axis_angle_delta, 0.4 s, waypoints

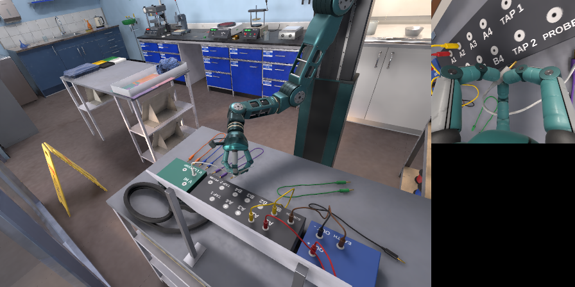R 583 -112 918, 47 27 -84, -74 -41 -54, 9, tips 0 -14 137, 8 5 134, -13 7 137. Base. Camera 1043 224 1503, -59 -54 -60, -59 79 -12

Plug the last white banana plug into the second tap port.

position: 2.0 -1.0 0.4; rotation: 0.75 0.33 -0.58 17.0; gripper: 0.0; thumb: 0.0 0.3 -0.2; index: -0.1 0.0 0.0; middle: 0.4 -0.2 -0.3
base: 0.0 0.0 0.0
